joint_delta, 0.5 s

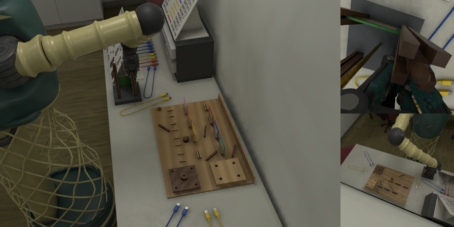R joints 101 4 51 109 -87 -50 15, 537 140 929, -5 0 -100, 99 -10 -5, 2. Torso joints 838. Base. Camera 367 -1327 2068, 17 70 -70, 96 -29 -5

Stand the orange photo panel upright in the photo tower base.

R495505506498503493493515 B500500500
